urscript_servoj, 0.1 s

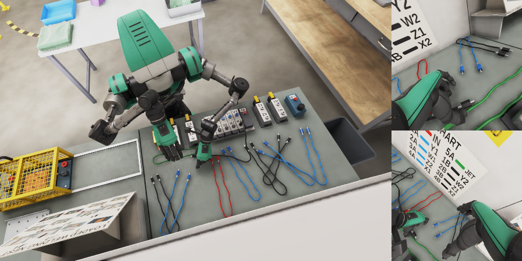R joints 121 25 -60 93 -111 110 -122, 549 -58 290, 0 0 -100, 100 0 0, 96, tips 15 -12 123, 21 106 124, 4 106 125, -13 107 122, -28 104 102. L joints 84 42 -66 109 65 -64 48, 556 11 19, -13 -32 -94, -93 38 0, 43, tips 15 -7 120, 15 -87 121, 7 -44 75, -10 -40 66, -22 -39 60. Torso joints 128. Base. Camera 883 -40 992, -45 11 -89, 41 91 -9
servoj([2.1069, 0.4442, -1.0418, 1.6176, -1.9351, 1.9144, -2.1286]) # right
rq_move(0) # right
set_thumb([0.015, -0.012, 0.123]) # right
set_index([0.021, 0.106, 0.124]) # right
set_middle([0.004, 0.106, 0.125]) # right
set_ring([-0.013, 0.107, 0.122]) # right
set_little([-0.028, 0.104, 0.102]) # right
servoj([1.4619, 0.7272, -1.1475, 1.9013, 1.1354, -1.1084, 0.8396]) # left
rq_move(140) # left
set_thumb([0.015, -0.007, 0.120]) # left
set_index([0.015, -0.087, 0.121]) # left
set_middle([0.007, -0.044, 0.075]) # left
set_ring([-0.010, -0.040, 0.066]) # left
set_little([-0.022, -0.039, 0.060]) # left
set_torso([0.128])
set_base([0.000, 0.000, 0.0000])

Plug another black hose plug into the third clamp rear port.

servoj([1.4557, 0.7271, -1.1503, 1.8989, 1.1301, -1.1020, 0.8386]) # left
rq_move(141) # left
set_index([0.015, -0.088, 0.122]) # left
set_middle([0.007, -0.044, 0.074]) # left
set_little([-0.021, -0.039, 0.060]) # left
set_base([0.000, 0.000, 0.0001])
